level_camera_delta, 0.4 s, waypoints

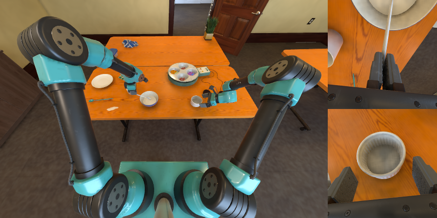R 311 694 562, -76 57 31, 37 0 93, 94. L -221 608 567, -3 100 -1, 13 -1 -99, 6. Camera 750, 0 82 57, 100 0 0

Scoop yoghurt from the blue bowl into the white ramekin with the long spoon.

R473514510 L500500500500500500494
